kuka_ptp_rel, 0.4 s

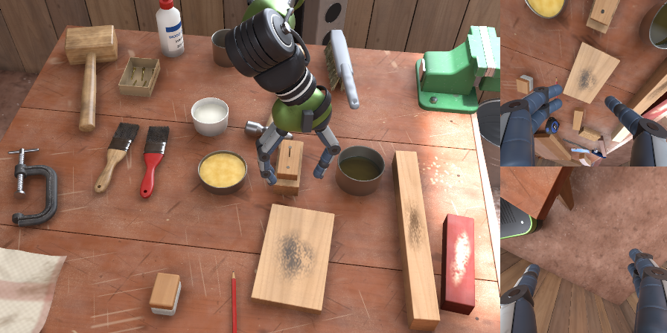R joints 5 38 40 0 -113 0, 611 -269 943, 7 -1 -100, 99 -9 7, 126, tips 0 -75 146, 12 74 147, -12 74 147. L joints 40 30 72 -38 -100 -73, 494 658 1059, 19 16 -97, -86 51 -8, 62, tips 0 40 145, 12 -39 147, -12 -39 147. Torso joints 816. Camera 897 1077 1765, -38 -51 -77, -80 60 -1

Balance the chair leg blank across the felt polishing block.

R: PTP_REL {A1 1.03, A2 0.11, A3 -0.08, A4 -0.04, A5 0.82, A6 -0.31}
L: PTP_REL {A1 9.36, A2 -4.02, A3 11.62, A4 1.23, A5 5.34, A6 -12.71}
L: GRIP(62.9)
